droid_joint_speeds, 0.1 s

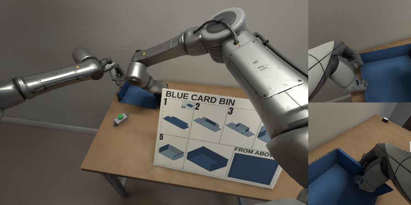R joints 95 26 -110 71 -97 86 -14, 671 -119 870, 29 1 -96, -10 -99 -4, 4, tips 18 43 131, 25 65 134, 6 61 134, -12 61 131. L joints 69 44 -71 89 68 -45 58, 755 67 921, -16 -38 -91, -97 24 7, 41, tips 14 -23 134, 25 -80 135, 7 -81 135, -11 -81 131. Torso joints 709. Base. Head -9 47. Camera 132 -12 1407, 67 -10 -73, -15 -99 0

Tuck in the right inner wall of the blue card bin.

[-0.04, 0.39, 0.14, 0.38, -0.06, -0.44, -0.01, 1.00, 0.000, 0.000, 0.000, 0.000, 0.000, 0.000, 0.000, 0.000, 0.000, 0.000, 0.000, 0.000, 0.00, 0.00, 0.00, 0.00, 0.00, 0.00, 0.00, 0.59, 0.000, 0.000, 0.000, 0.000, 0.000, 0.000, 0.000, 0.000, 0.000, 0.000, 0.000, 0.000, -0.001, 0.000, 0.000, 0.00, 0.00, 0.00]
